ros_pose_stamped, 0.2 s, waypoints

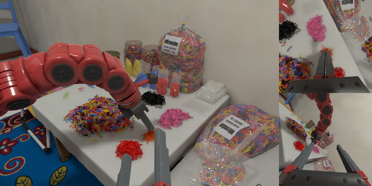R 507 -191 181, 77 63 7, 37 -53 76, 80. L 693 -54 40, 45 -14 -88, -31 -95 0, 2. Camera 326 -356 440, 63 59 -51, 68 -73 -1
right_pose: {position: {x: 0.5066, y: -0.1912, z: 0.1810}, orientation: {x: 0.487, y: 0.479, z: 0.727, w: 0.067}}
right_gripper: {position: 0.0800}
left_pose: {position: {x: 0.6930, y: -0.0542, z: 0.0396}, orientation: {x: 0.958, y: -0.152, z: 0.238, w: 0.037}}
left_gripper: {position: 0.0017}

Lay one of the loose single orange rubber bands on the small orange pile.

right_pose: {position: {x: 0.5066, y: -0.1911, z: 0.1809}, orientation: {x: 0.487, y: 0.479, z: 0.727, w: 0.067}}
left_pose: {position: {x: 0.6917, y: -0.0563, z: 0.0325}, orientation: {x: 0.958, y: -0.153, z: 0.239, w: 0.038}}
left_gripper: {position: 0.0038}
